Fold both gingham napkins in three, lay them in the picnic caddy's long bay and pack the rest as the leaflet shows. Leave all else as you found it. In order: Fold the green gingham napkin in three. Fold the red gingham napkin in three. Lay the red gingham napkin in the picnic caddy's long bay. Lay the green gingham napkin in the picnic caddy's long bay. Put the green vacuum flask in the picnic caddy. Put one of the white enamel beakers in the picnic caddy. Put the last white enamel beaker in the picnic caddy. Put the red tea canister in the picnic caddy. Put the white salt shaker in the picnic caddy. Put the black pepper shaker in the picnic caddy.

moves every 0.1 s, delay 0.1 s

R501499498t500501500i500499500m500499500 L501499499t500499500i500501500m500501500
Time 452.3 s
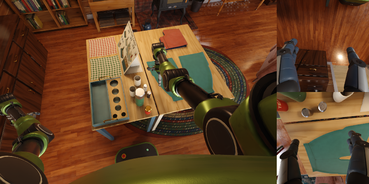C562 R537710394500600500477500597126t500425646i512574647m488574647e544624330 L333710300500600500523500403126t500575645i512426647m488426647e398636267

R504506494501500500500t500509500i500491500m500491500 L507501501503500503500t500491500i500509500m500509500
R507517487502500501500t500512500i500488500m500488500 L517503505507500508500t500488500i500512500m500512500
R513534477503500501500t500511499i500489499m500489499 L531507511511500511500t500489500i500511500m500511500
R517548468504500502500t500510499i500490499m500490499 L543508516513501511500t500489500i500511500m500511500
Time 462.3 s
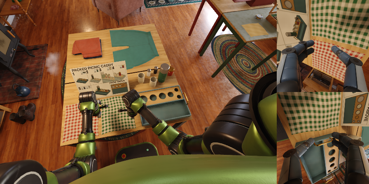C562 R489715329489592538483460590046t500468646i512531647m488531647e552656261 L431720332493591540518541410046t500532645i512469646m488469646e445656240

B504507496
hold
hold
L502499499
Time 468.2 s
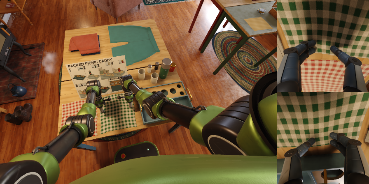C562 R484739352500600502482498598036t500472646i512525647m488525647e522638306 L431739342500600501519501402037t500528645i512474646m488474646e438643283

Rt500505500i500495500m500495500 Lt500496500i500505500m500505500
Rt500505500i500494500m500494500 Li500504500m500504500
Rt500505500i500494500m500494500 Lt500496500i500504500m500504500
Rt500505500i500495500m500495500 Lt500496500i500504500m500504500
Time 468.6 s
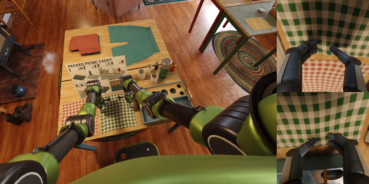C562 R484739352500600502482498598025t500476645i512518647m488518647e522638306 L431739342500600501519501402031t500527645i512479646m488479646e438643283

Rt500505500i500494500m500494500 Lt500496500i500504500m500504500
Rt500505500i500494500m500494500 Lt500501500i500504500m500504500
Rt500504500i500494500m500494500 Lt500501500i500504500m500504500
Rt500504501i500494500m500494500 Li500504500m500504500
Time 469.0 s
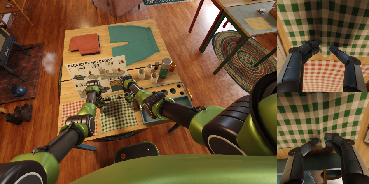C562 R484739352500600503482498598012t500482645i512511647m488511647e522638306 L431739342500600501519501402027t500528645i512484646m488484646e438643283

Rt500504501i500494500m500494500 Lt500501500i500504500m500504500
Rt500504501i500495500m500494500 Li500504500m500504500
Rt500505500i500494500m500494500 Li500504500m500504500
Rt500505500i500494500m500494500 Lt500501501i500504500m500504500
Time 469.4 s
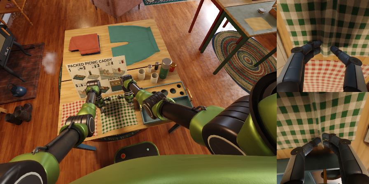C562 R484739352500600502482498598001t500487646i512505647m488505647e522639306 L431739342500600502519502402024t500529645i512488646m488488646e438643283

Rt500505500i500495500 Li500504500m500504500
Rt500505500 Li500504501m500504501
Rt500506498i500495498m500495498 Li500504500m500504500
R501502498t500514493i500488494m500488494 L500503498i500505500m500505500
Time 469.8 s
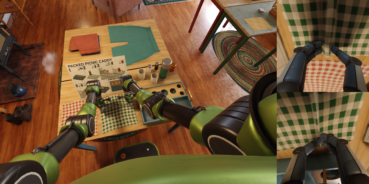C562 R484739352500600503482497598000t500489646i512502647m488502647e522639306 L431739342500600502519502402019t500529645i512493647m488493647e438643282

Rt500520489i500483491m500483491 L500502498i500505500m500505500
R501501499t500519490i500484492m500485492 Li500505500m500505500
R501500499t500518492i500485493 L500500498t500499500i500501500m500501500
R502496497503500501500t500517492i500486493m500486493 L500496496504500501500t500489497i500507496m500507496
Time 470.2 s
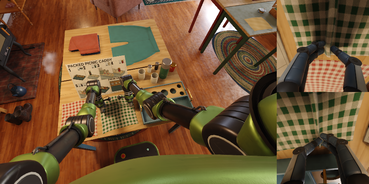C562 R484739352500600503482497598000t500490645i512501647m488501647e522639305 L431739342500600502519502402014t500529645i512498647m488498646e438643282

R502491494505500501500 L500491494506500501500t500481494i500512493m500512493
R503485492507500501500t500516492 L501485492507500502500t500482495i500512494m500512494
R502483492507500501500m500487493 L502483491506500501500
R502487494i500487493 L502488493505500501500t500492498m500507498
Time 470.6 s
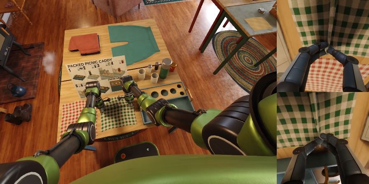C562 R485735350499600509482491598000t500490645i512501647m488501647e527645296 L431735340499600508519508402000t500517642i512505643m488504643e440648272

Li500507497
R501498499
Li500507497m500507497
hold
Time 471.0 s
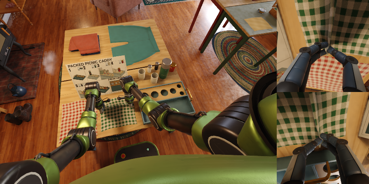C562 R485734350499599511482489598000t500490645i512501647m488501647e528646294 L431734339498599511519511402000t500517643i512505644m488505644e440649269

L501499499i500506497
Lt500491497
hold
R501499498m500487494 L501498498
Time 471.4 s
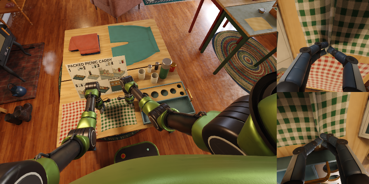C562 R485734350499599511482489598000t500490645i512501647m488501647e529646294 L432734339498599511519511402000t500517643i512505644m488505644e440649269

R501499498
hold
hold
hold
R502493488506500501500 L502493488506500501500
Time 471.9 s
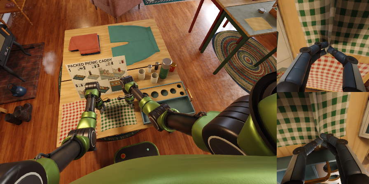C562 R485734349499599511482489598000t500490645i512501647m488501647e529647293 L432734339498599511519511402000t500517643i512505644m488505644e440649268

R503487477512500502500 L504487477512500502500
R505484463517500503500 L505483463516500503500
R507484455519500504500 L506482454518500504500
R508489450517500504500 L507487450517500504500
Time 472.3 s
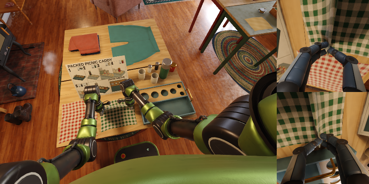C563 R486730342497597523482477596000t500490645i512501647m488501647e538653276 L433730332496597522518523404000t500517643i512505644m488505644e443655248

R508496450515500504500 L508493450515500503500
R508503453512500503500 L507501453512500502500
R507508456509500502500 L507507457510500502500
R507511460507500501500 L506512461507500502500
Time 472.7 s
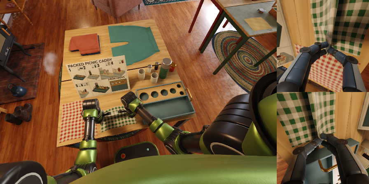C562 R488729328494592538483461591000t500490645i512501647m488501647e550656262 L434728318493592538517538409000t500517643i512505644m488505644e445656226

R506513463505499501500 L506514464506500501500
R506513467504499501500 L505514467504500501500
R506512472 L505513471504500501500
R505509481502500501500 L504509480
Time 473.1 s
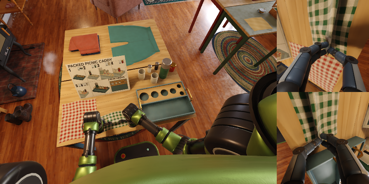C562 R490733317493590544483455588000t500490645i512501647m488501647e558656256 L436733307492590543517544412000t500517643i512505644m488505644e447654214

L503505488501500500500
L501502495
hold
hold
